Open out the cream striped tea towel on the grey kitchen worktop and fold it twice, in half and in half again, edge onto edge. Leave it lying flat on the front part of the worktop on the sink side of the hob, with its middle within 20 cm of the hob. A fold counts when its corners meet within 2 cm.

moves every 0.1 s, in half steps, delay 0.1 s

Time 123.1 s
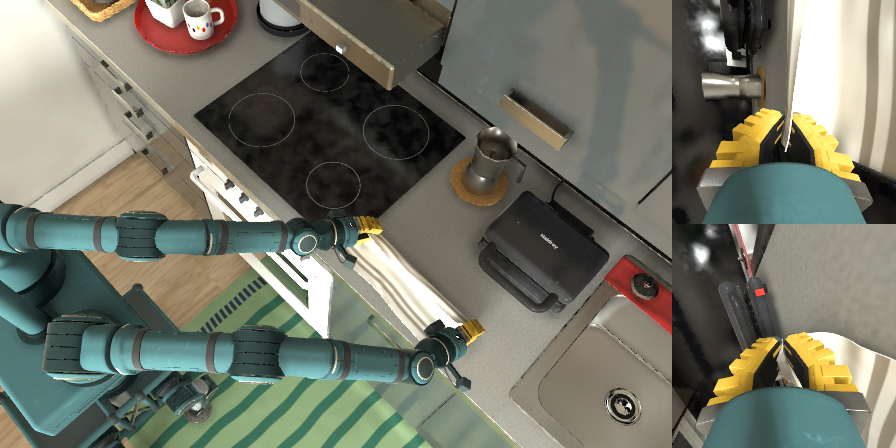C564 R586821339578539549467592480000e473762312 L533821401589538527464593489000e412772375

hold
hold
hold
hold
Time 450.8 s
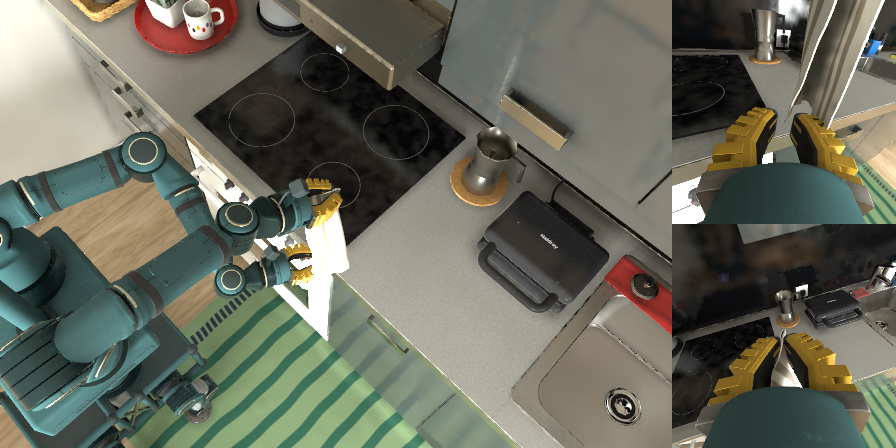C564 R504737378580534550553500415001e408701294 L497818381594514532531507405018e403787430

hold
hold
hold
hold
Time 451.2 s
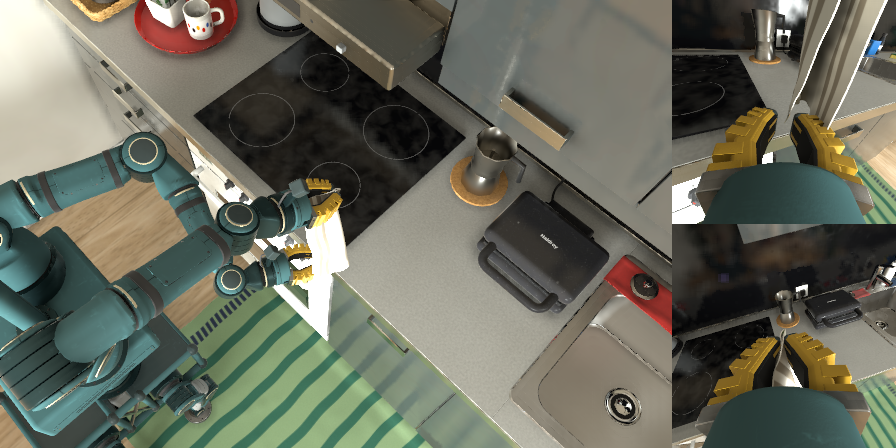C564 R504737378580534550553500415001e408701294 L497818381594514532531507405018e403787430

hold
hold
hold
hold
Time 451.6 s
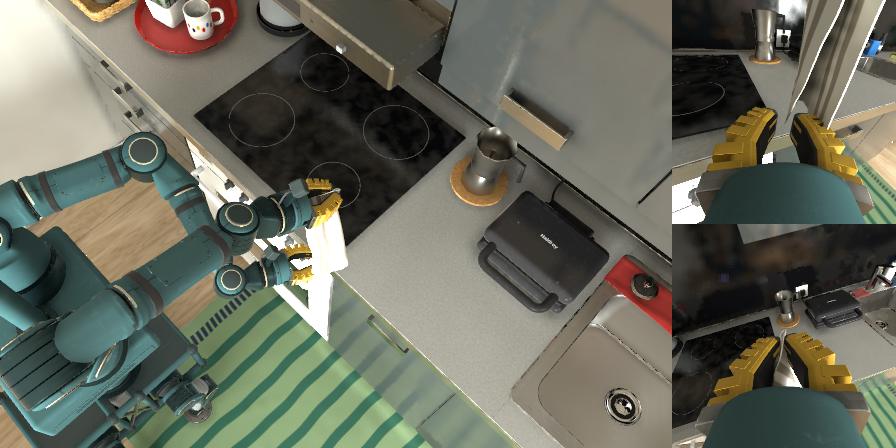C564 R504737378580534550553500415001e408701294 L497819381594514532531507405018e403787430

hold
hold
L496500498
L494500494
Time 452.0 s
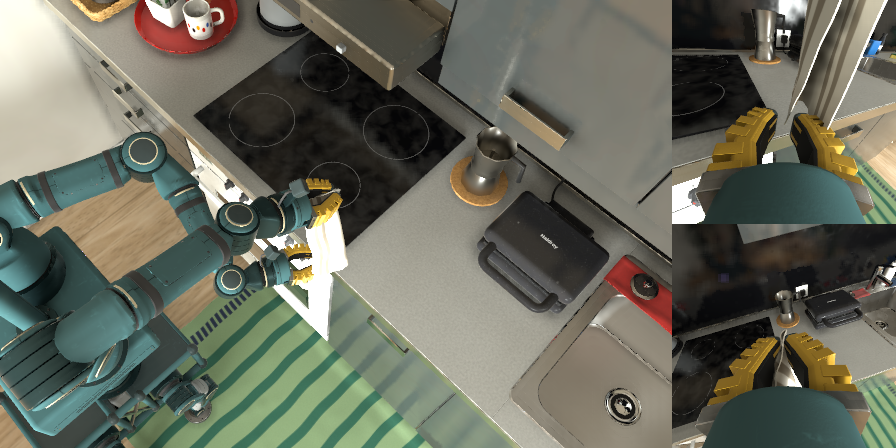C564 R504737378580534550553500415001e408701294 L497819381594514532531507405018e403787430

L490500493
L490500490
L488500489
L487500486
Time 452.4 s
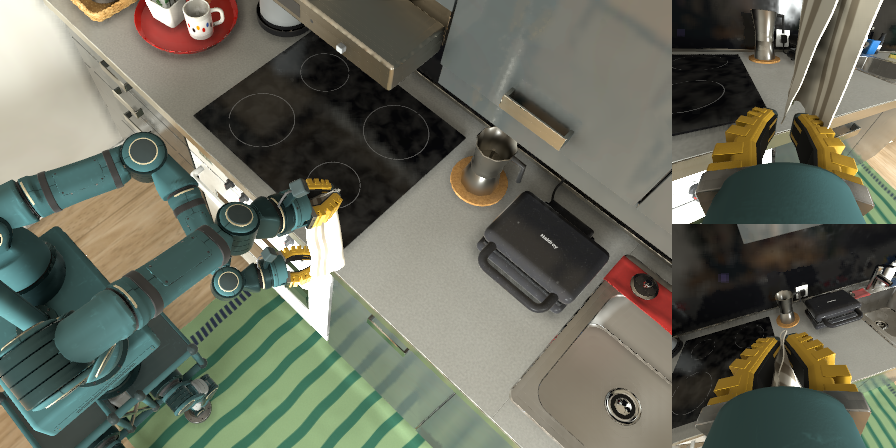C564 R504737378580534550553500415001e408701294 L495819380594514532531507405018e403787430

L486500488
L488500489
L488500489
L489500487
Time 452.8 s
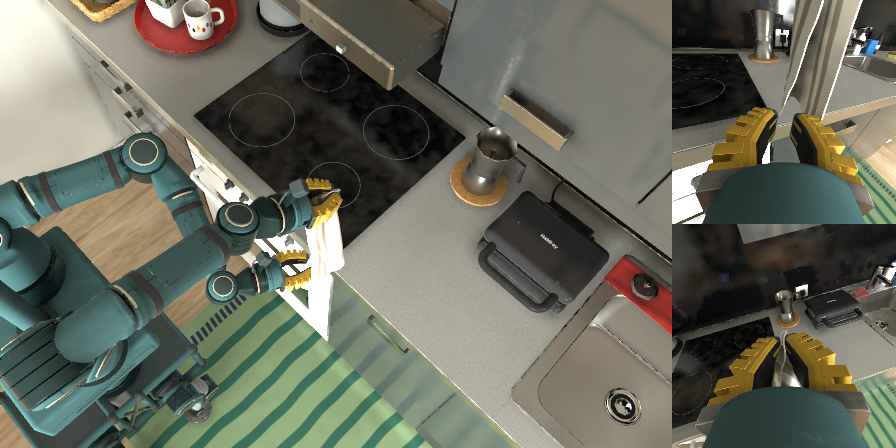C564 R504737378580534550553500415001e408701294 L492819377594514532531507405018e404787430

L490500490
L492500494
L495500497
hold
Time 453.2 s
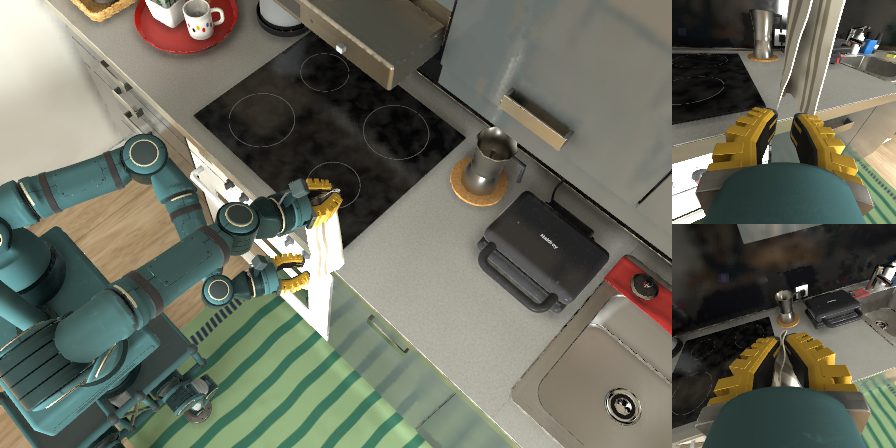C564 R504737378580534550553500415001e408701294 L490819375594514532531507405018e404787429

hold
hold
hold
hold
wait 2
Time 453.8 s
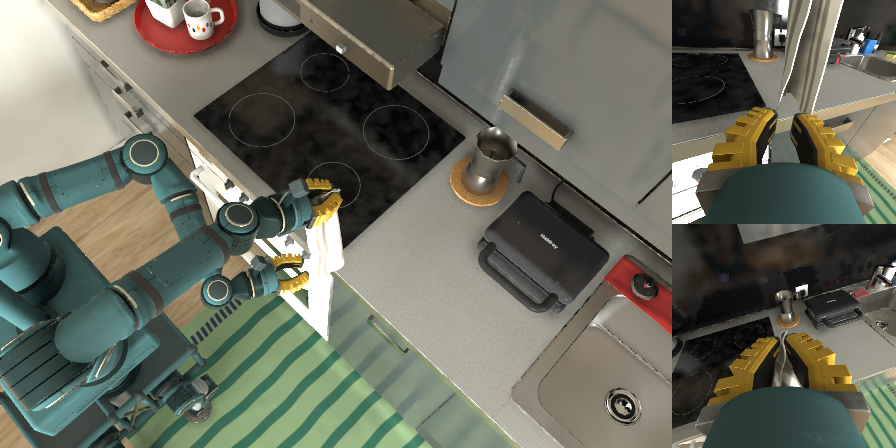C564 R504737378580534550553500415001e408701294 L490819375594514532531507405018e404787429

hold
hold
hold
hold
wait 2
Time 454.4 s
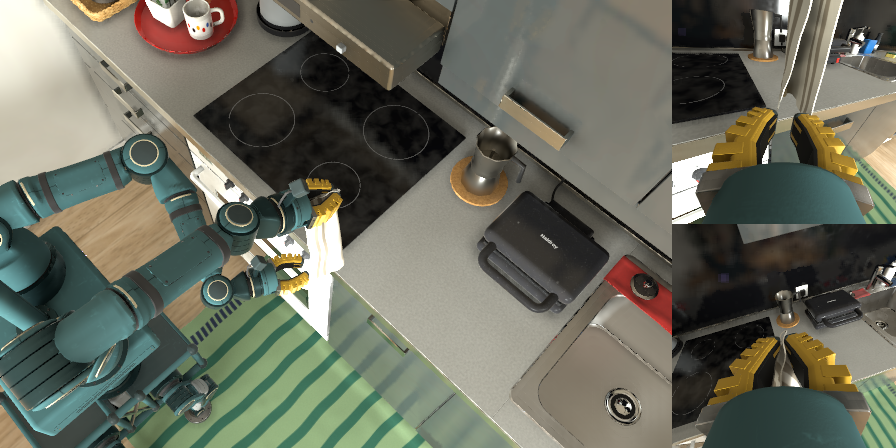C564 R504737378580534550553500415001e408701294 L490819375594514532531507405018e404787429

hold
hold
hold
hold
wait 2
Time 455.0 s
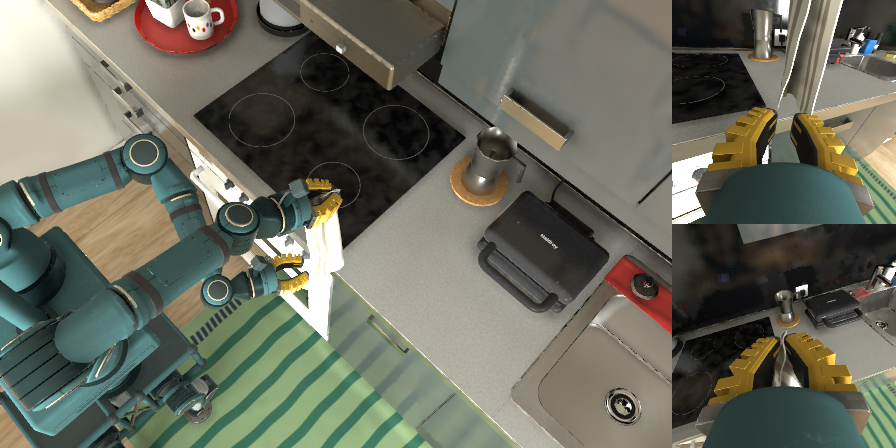C564 R504737378580534550553500415001e408701294 L490819375594514532531507405018e404787429

hold
hold
hold
hold
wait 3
